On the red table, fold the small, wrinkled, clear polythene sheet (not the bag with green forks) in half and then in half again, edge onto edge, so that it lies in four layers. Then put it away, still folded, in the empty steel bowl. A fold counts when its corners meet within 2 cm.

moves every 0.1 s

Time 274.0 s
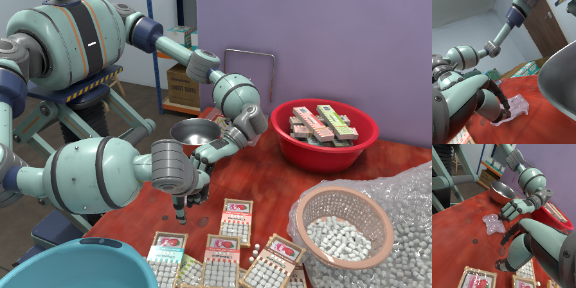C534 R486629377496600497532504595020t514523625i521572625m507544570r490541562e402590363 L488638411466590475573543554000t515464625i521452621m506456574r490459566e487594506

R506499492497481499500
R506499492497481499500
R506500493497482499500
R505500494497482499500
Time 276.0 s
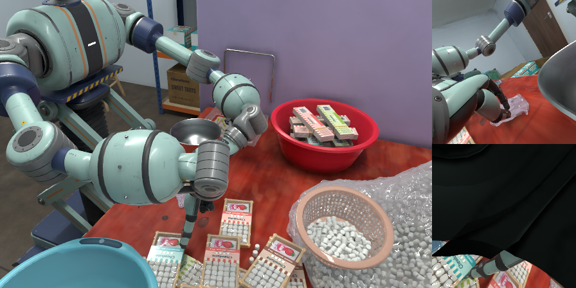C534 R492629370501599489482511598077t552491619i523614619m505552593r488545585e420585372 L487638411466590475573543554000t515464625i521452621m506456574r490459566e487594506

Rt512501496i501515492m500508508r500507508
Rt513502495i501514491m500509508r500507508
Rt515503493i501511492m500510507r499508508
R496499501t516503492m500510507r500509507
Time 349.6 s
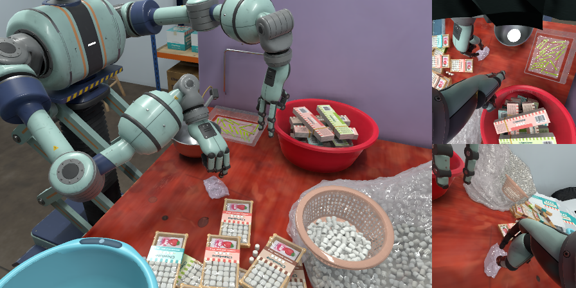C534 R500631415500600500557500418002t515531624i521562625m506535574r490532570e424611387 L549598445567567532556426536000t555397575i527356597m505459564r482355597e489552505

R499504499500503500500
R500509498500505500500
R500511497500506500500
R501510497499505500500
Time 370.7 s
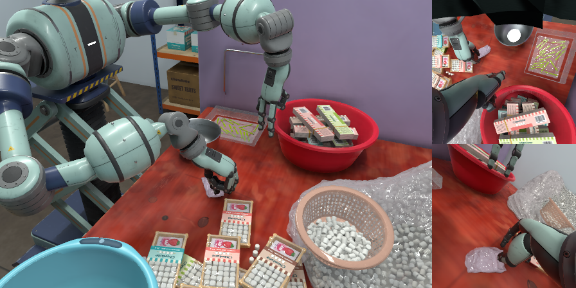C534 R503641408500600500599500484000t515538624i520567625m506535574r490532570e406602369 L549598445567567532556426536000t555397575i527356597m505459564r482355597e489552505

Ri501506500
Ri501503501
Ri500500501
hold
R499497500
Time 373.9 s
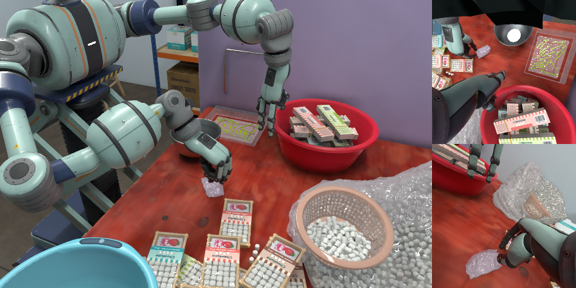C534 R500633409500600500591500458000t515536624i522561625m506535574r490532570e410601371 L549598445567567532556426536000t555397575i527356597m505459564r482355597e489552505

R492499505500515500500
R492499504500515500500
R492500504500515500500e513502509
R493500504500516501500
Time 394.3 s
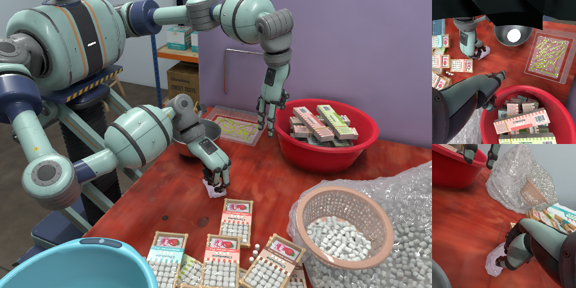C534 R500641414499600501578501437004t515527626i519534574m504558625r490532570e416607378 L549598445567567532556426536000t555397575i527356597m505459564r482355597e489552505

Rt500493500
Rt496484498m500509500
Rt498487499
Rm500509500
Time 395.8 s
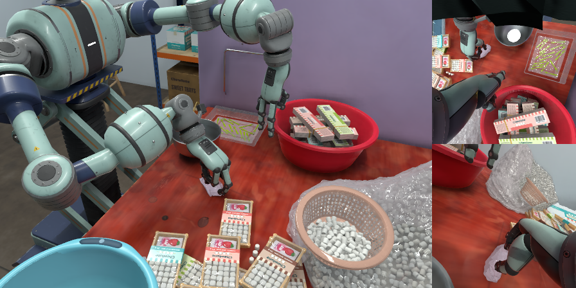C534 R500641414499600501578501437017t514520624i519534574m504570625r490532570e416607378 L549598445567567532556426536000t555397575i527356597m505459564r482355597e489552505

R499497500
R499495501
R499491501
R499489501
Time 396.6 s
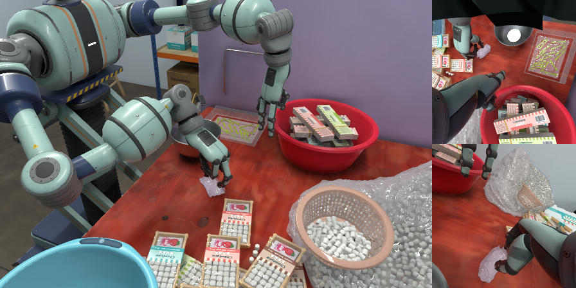C534 R500635414499600501578501438017t515521624i519534574m504571625r490532570e417604377 L549598445567567532556426536000t555397575i527356597m505459564r482355597e489552505

R488493489499498500500
R487495487499497500500e488494489
R491497491
hold
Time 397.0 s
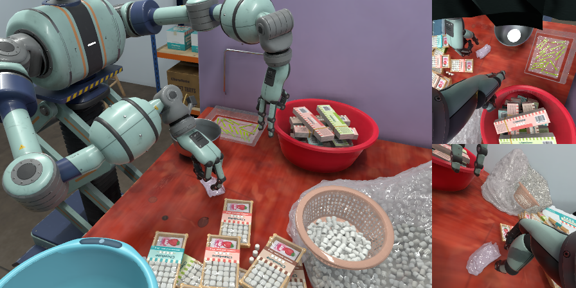C534 R495633409499600500580500440017t515521624i519534574m504571625r490532570e412602372 L549598445567567532556426536000t555397575i527356597m505459564r482355597e489552505

hold
R499499501
Ri500498504m500495500
Ri501499506m500489498
Ri501504510m500485494
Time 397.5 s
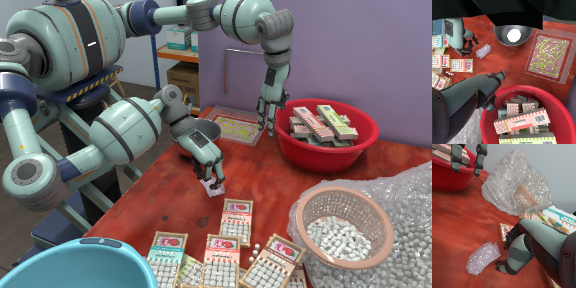C534 R495633409499600500580500440013t515521624i520533578m504566625r490532570e412602372 L549598445567567532556426536000t555397575i527356597m505459564r482355597e489552505

Ri501505510m501485493
Ri501505510m501486492
Ri501506510m501487491
Ri500507509m500488491
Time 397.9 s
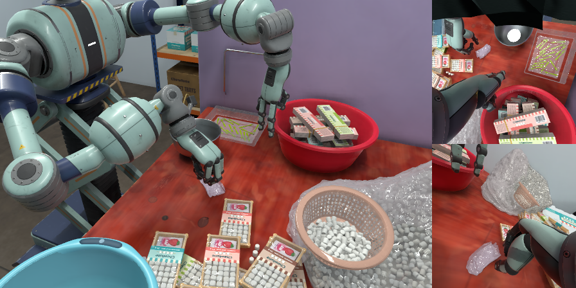C534 R496633409499600500580500440007t515521624i521538590m505549616r490532570e412602372 L549598445567567532556426536000t555397575i527356597m505459564r482355597e489552505

Ri500508509m501489490
Ri500509509m501490489
Ri500510508m500491489
Ri500510508m500494490
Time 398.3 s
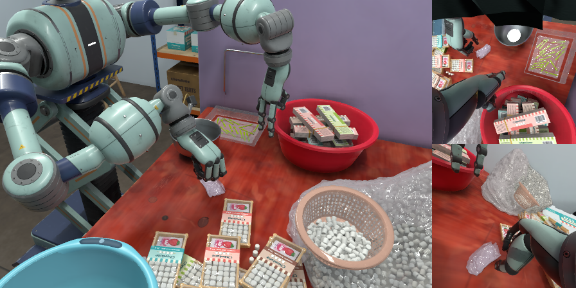C534 R496633409499600500580500440005t515521624i521551604m506533601r490532570e412602372 L549598445567567532556426536000t555397575i527356597m505459564r482355597e489552505

Ri500511507m500496492
Ri500512506m500499494
Ri500510505m500500495
R499499501500502499500i500507504m500501495
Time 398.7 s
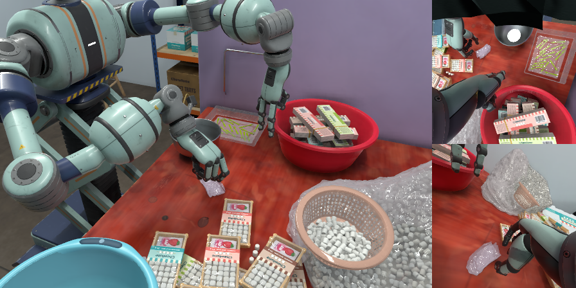C534 R496633409499600500580500440011t515521625i521565612m506529591r490532570e412602372 L549598445567567532556426536000t555397575i527356597m505459564r482355597e489552505

R499499502500504499500i500504504m500501495
R499499503499505499500i500503503m500501495
R499500503499505500500i500503503m500501495
R499500503500506499500i500504503m500501495
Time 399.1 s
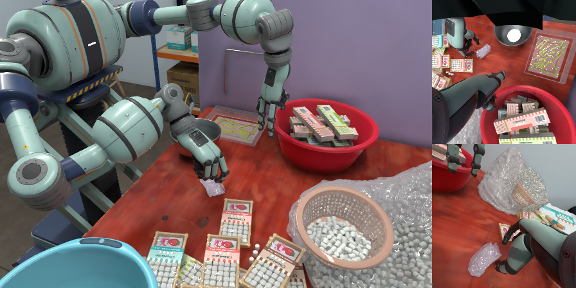C534 R496633410500600499576499435014t515521624i521571617m506531584r490532570e413603374 L549598445567567532556426536000t555397575i527356597m505459564r482355597e489552505

R499499503500506499500i500504503m500501495
R499499504499505499500i500504503m500502496
R499500503499505500500i500504502m500502496
R499500503500505500500i500505502m500502496
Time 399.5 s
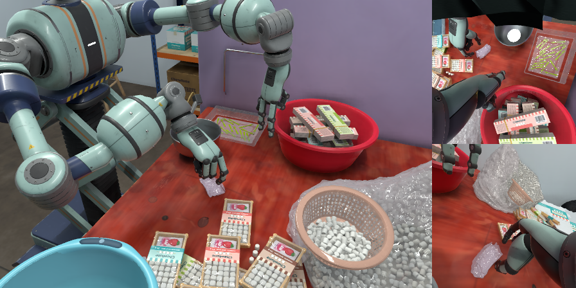C534 R496633411501600498570498429018t515521624i521576621m506533578r490532570e416604376 L549598445567567532556426536000t555397575i527356597m505459564r482355597e489552505

R499500503500505499500i500505502m500502496
R499499503499505499500i500504502
R499500503499506500500i500504502
R499499503499506500500i500504501
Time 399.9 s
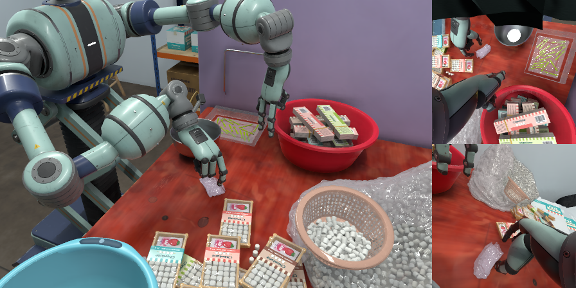C534 R496633412502600498564497424022t515521624i521582624m506535574r490532570e418605378 L549598445567567532556426536000t555397575i527356597m505459564r482355597e489552505

R499499504500505499500i500505501
R499500503500505499500i500505501
R499500503500505500500i500504501
R499499503499503500500i500504501
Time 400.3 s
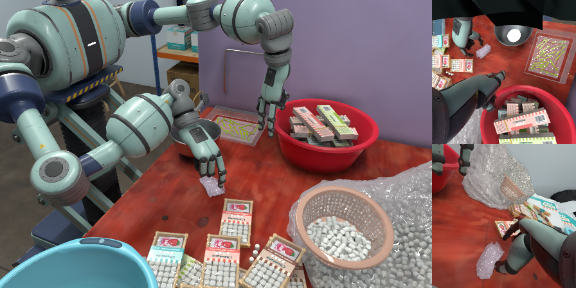C534 R496633413502600497558496419026t515521624i521589625m506535574r490532570e420606380 L549598445567567532556426536000t555397575i527356597m505459564r482355597e489552505

Ri500505501
Ri500505500
Ri500505500
R499500500
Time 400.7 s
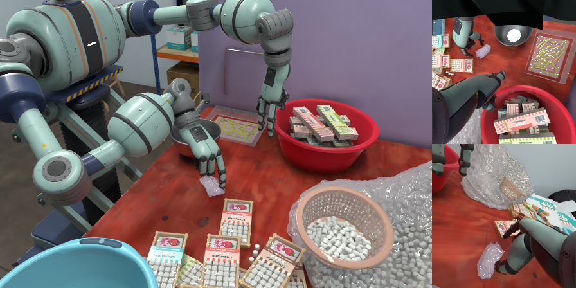C534 R496633413503600497558496418029t515521624i521596626m506535574r490532570e420606380 L549598445567567532556426536000t555397575i527356597m505459564r482355597e489552505

R499505500
R500510500
R501512500501500500500
R501511500
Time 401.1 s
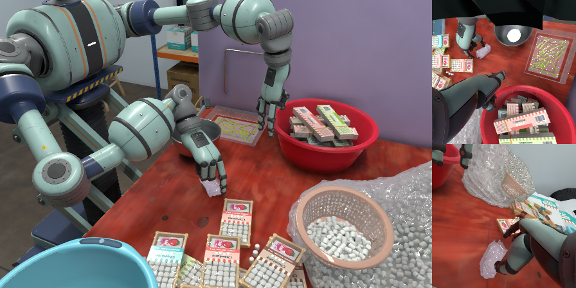C534 R497638413502600497558496418030t515521624i521597626m506535574r490532570e419608381 L549598445567567532556426536000t555397575i527356597m505459564r482355597e489552505

R500508500
R500506500
R499504500
R499503501
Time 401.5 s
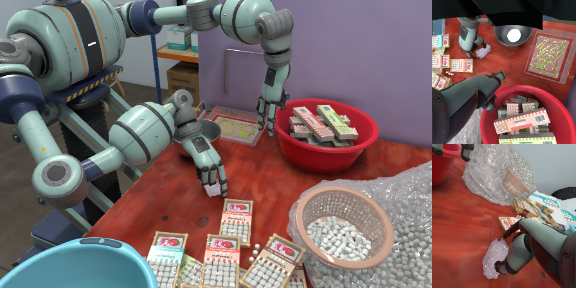C534 R497640413503600497558496418030t515521624i521597626m506535574r490532570e419609381 L549598445567567532556426536000t555397575i527356597m505459564r482355597e489552505

R499502501
hold
R499501500
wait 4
Ri500491501
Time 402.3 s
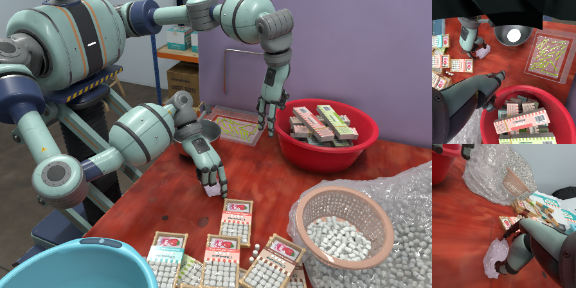C534 R497641413503600498558497418030t515521624i521597626m506535574r490532570e418609381 L549598445567567532556426536000t555397575i527356597m505459564r482355597e489552505

Ri500485501
Ri500487501
Ri500490500
Ri500494499
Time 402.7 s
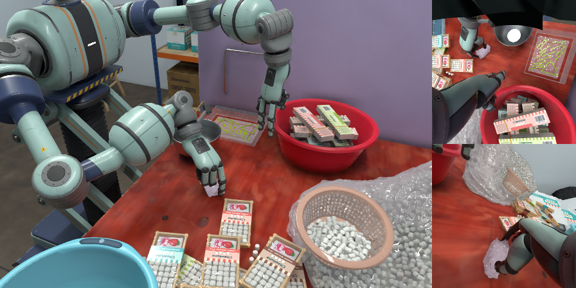C534 R497641413503600498558497418022t515521624i521581627m506535574r490532570e418609381 L549598445567567532556426536000t555397575i527356597m505459564r482355597e489552505

Ri500495499
hold
hold
hold
R498500501496500498500
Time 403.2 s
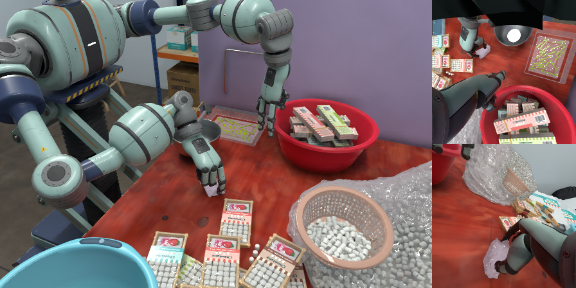C534 R497641413503600497558496418020t515521624i521577626m506535574r490532570e418609381 L549598445567567532556426536000t555397575i527356597m505459564r482355597e489552505

R498499502493500495500
R498499503491500494500e504498502
R497499502492500495500
R498500501495500497500
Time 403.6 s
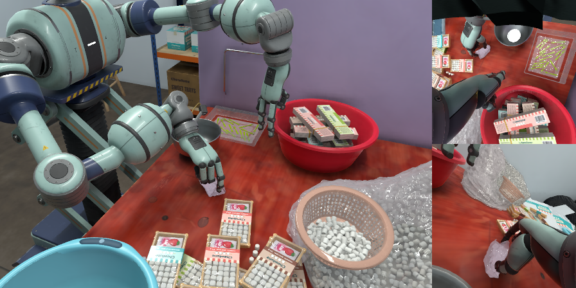C534 R497640413510599486557483420019t515521624i521577626m506535574r490532570e419609381 L549598445567567532556426536000t555397575i527356597m505459564r482355597e489552505

hold
R499501501499500499500
hold
hold
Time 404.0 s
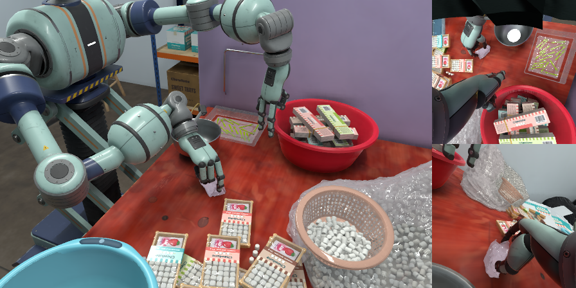C534 R497640413511598485557482420019t515521624i521577626m506535574r490532570e419609381 L549598445567567532556426536000t555397575i527356597m505459564r482355597e489552505

Ri500493499
Ri500491500
Ri500492501
Ri500492500
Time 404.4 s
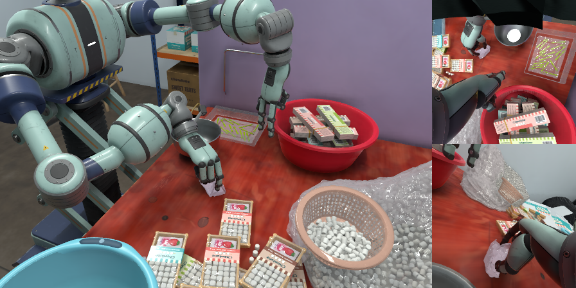C534 R497640413511598485557482420014t515522624i521568626m506535574r490532570e419609381 L549598445567567532556426536000t555397575i527356597m505459564r482355597e489552505

Ri500492499
hold
hold
hold
hold
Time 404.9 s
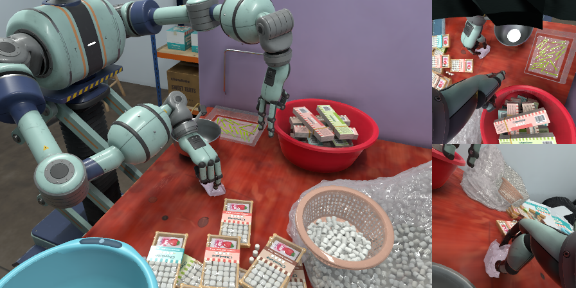C534 R497640413511598485557482420011t515522624i521561625m506535574r490532570e419609381 L549598445567567532556426536000t555397575i527356597m505459564r482355597e489552505

R498500501497500498500
R498500502495500497500
R498500502496500497500
hold
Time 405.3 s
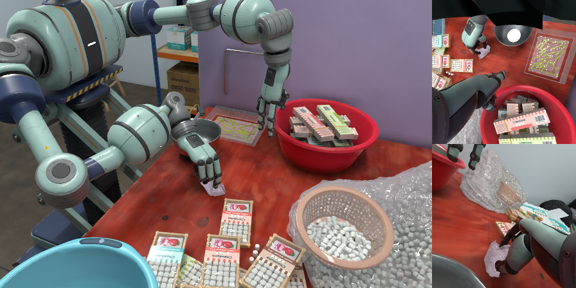C534 R497640414515597481556476421011t515522624i521561625m506535574r490532570e419609382 L549598445567567532556426536000t555397575i527356597m505459564r482355597e489552505

hold
Ri500494500
hold
Ri500496500
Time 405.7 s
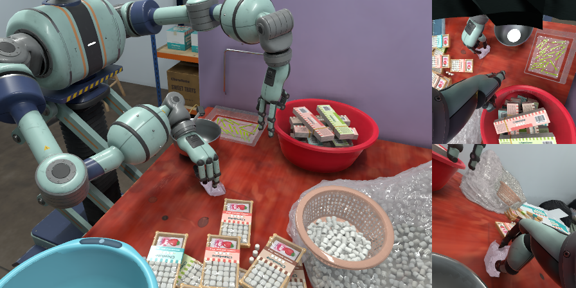C534 R497640414515597481556476421008t515522624i521556625m506535574r490532570e419609382 L549598445567567532556426536000t555397575i527356597m505459564r482355597e489552505

hold
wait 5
R500502499503500503500
R500503498507500506500
R500503498509500506500
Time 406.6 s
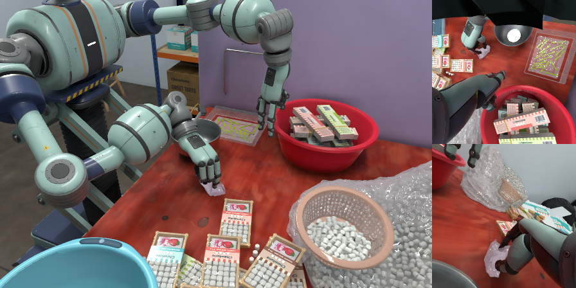C534 R497640413512598484557480420008t515522624i521555625m506535574r490532570e419609381 L549598445567567532556426536000t555397575i527356597m505459564r482355597e489552505

R500502499508500505500
R500502499506500504500
R500502499505500504500
R499502500505500504500
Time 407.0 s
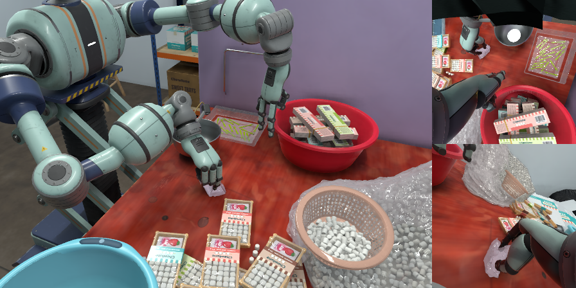C534 R497641413505600495558493419008t515522624i521555625m506535574r490532570e419609381 L549598445567567532556426536000t555397575i527356597m505459564r482355597e489552505

R499502500504500503500
R499501500502500502500
hold
R499501501
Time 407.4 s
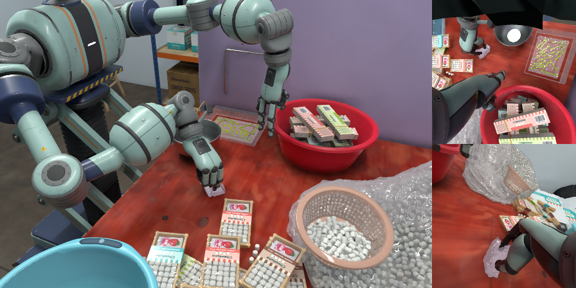C534 R497641413500600499558499418008t515523624i521555625m506535574r490532570e419609381 L549598445567567532556426536000t555397575i527356597m505459564r482355597e489552505

hold
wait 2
R499501501501500500500
R499502500
hold
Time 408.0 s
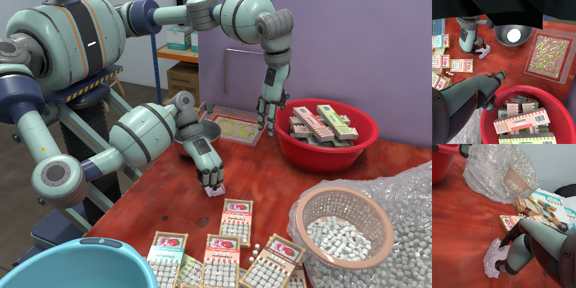C534 R497641413501600501558500418008t515522624i521555625m506535574r490532570e418609381 L549598445567567532556426536000t555397575i527356597m505459564r482355597e489552505

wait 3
Ri499507500
hold
Ri500507500
Ri500508500
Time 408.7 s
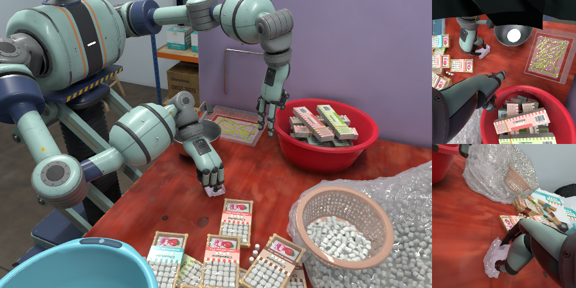C534 R497641413500600501558500418011t515522624i520561625m506535574r490532570e418609381 L549598445567567532556426536000t555397575i527356597m505459564r482355597e489552505

Ri500509500
Ri500509500
hold
hold
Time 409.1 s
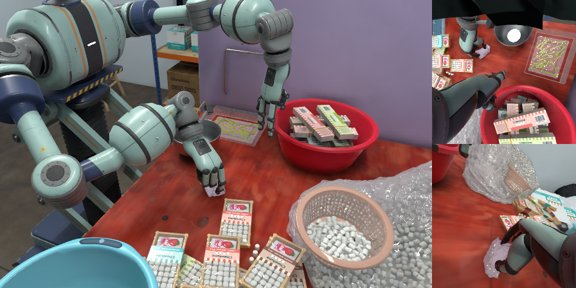C534 R497641413500600501558500418016t515522624i520571625m506535574r490532570e418609381 L549598445567567532556426536000t555397575i527356597m505459564r482355597e489552505

hold
R499499501
R499498501
R499495501
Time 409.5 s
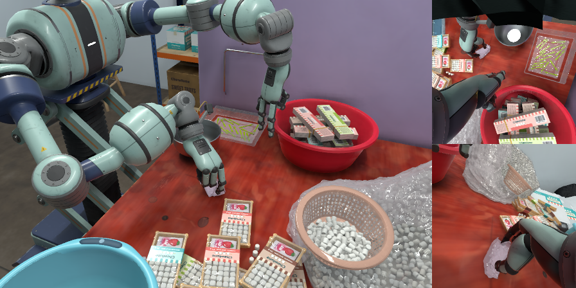C534 R497641413500600501557501418017t515521624i520572625m506535574r490532570e419609381 L549598445567567532556426536000t555397575i527356597m505459564r482355597e489552505

R499493501
R499490501
R498488500
R499502500
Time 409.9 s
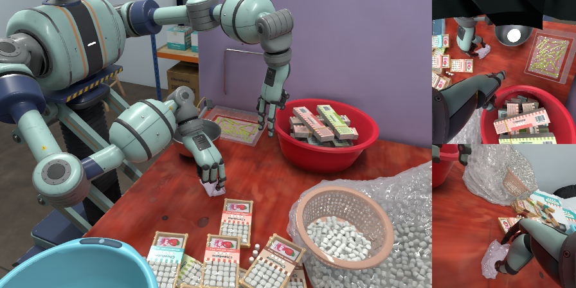C534 R497638413500600500558500418017t515521624i520572625m506535574r490532570e419608381 L549598445567567532556426536000t555397575i527356597m505459564r482355597e489552505

hold
hold
hold
hold
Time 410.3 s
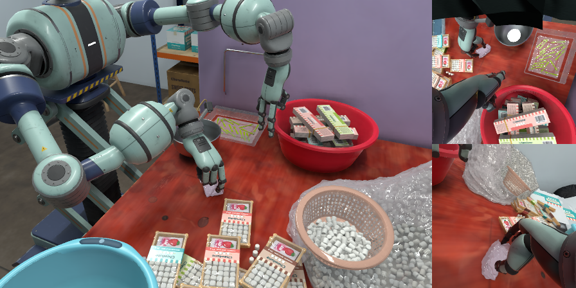C534 R497640413500600500558500418017t515521624i520572625m506535574r490532570e419609381 L549598445567567532556426536000t555397575i527356597m505459564r482355597e489552505

R498486500500497500500
R498476498500493500500
R499479496500489500500
R499489496500485500500
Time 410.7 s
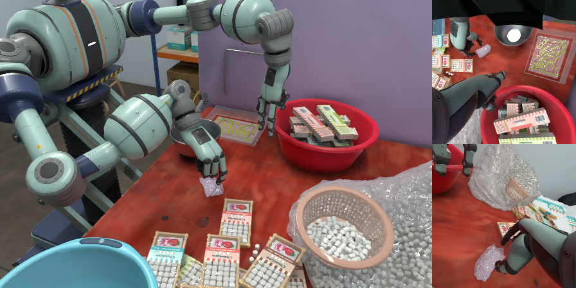C534 R497632412500600500567500426017t515521624i520572625m506535574r490532570e418606379 L549598445567567532556426536000t555397575i527356597m505459564r482355597e489552505

R499495496500483500500
R499496495500483500500
R499496495500483500500e489493489
R498496495500483500500e489492489
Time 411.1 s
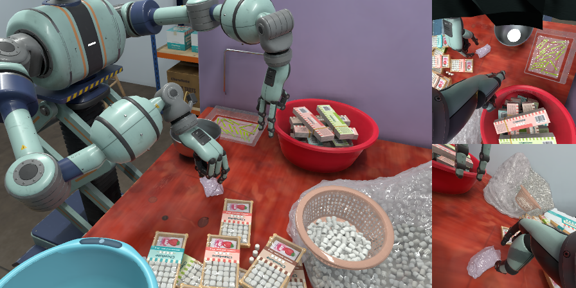C534 R497631410500600500582500443017t515521624i520572625m506535574r490532570e412603373 L549598445567567532556426536000t555397575i527356597m505459564r482355597e489552505

R498497496500483500500
R498496496500485499500
R499497498500491499500
R499499500500497500500
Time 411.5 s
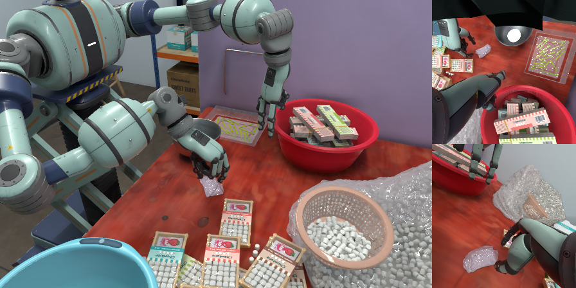C534 R497630408501600500592500461017t515521624i520572625m506535574r490532570e407600369 L549598445567567532556426536000t555397575i527356597m505459564r482355597e489552505

hold
hold
Rt500509500i500508501
Rt500515500i500516501
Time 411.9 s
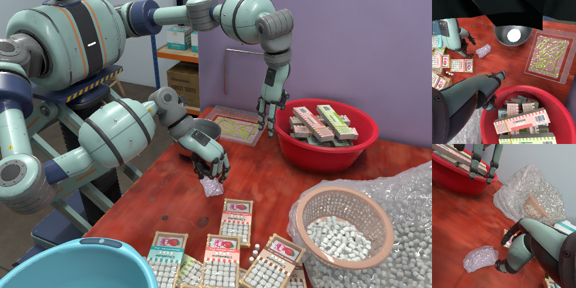C534 R497630408500600500592500461015t515526625i521577626m506535574r490532570e407600369 L549598445567567532556426536000t555397575i527356597m505459564r482355597e489552505

Ri500516500
Rt500508500i500512500
hold
hold
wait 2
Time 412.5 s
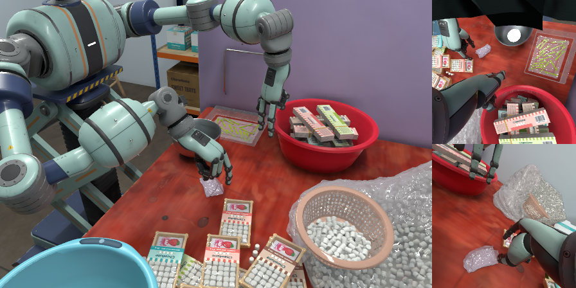C534 R497630408500600500592500461012t515537625i521593626m506535574r490532570e407600369 L549598445567567532556426536000t555397575i527356597m505459564r482355597e489552505

hold
R497503502499498497500
R495508504497496494500
R494511504497495492500
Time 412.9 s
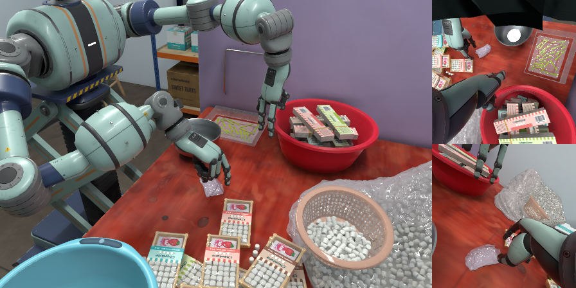C534 R496633409506600498593494465012t515537625i521593626m506535574r490532570e405602369 L549598445567567532556426536000t555397575i527356597m505459564r482355597e489552505

R495510503497495492500
R497509503
R499508502
R501508501
